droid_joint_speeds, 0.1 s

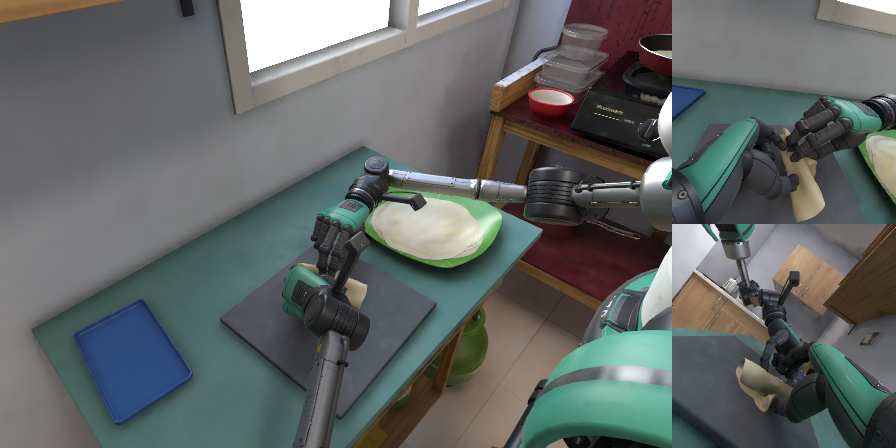R joints 57 21 -49 59 127 -78 -91, 517 13 47, -16 66 -73, -17 71 68, 35, tips 15 22 125, 24 72 125, 6 72 125, -10 40 66, -22 39 59. L joints 43 51 -57 120 23 -47 100, 507 44 43, 16 -69 -71, -97 -23 0, 24, tips 15 -19 124, 15 -74 125, 6 -43 74, -10 -40 66, -22 -39 60. Torso joints 229. Base. Camera 150 411 611, 51 -57 -65, -74 -67 0

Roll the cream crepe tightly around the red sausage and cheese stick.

[0.01, 0.02, 0.00, -0.01, -0.01, -0.02, 0.02, 0.64, 0.000, 0.000, 0.000, 0.000, 0.000, 0.000, 0.000, 0.000, 0.000, 0.000, 0.000, 0.000, 0.000, 0.000, 0.000, 0.02, -0.04, -0.01, -0.03, 0.00, -0.01, -0.01, 0.75, 0.000, 0.000, 0.000, 0.000, 0.000, 0.000, 0.000, 0.000, 0.000, 0.000, 0.000, 0.000, 0.000, 0.000, 0.000, -0.003, 0.000, 0.000, 0.00]
